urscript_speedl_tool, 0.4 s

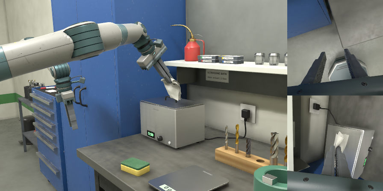R 105 171 1291, 52 78 36, -64 63 -44, 4. L -336 370 1332, 13 99 6, 42 0 -91, 51. Camera 474, -1 18 98, 100 4 0

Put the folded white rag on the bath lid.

speedl(in_tool([-0.002, 0.037, 0.113, 0.01, -0.01, -0.01]), a=5) # right
rq_move(255) # right
speedl(in_tool([0.001, -0.001, 0.000, 0.00, 0.00, 0.00]), a=5) # left
rq_move(154) # left
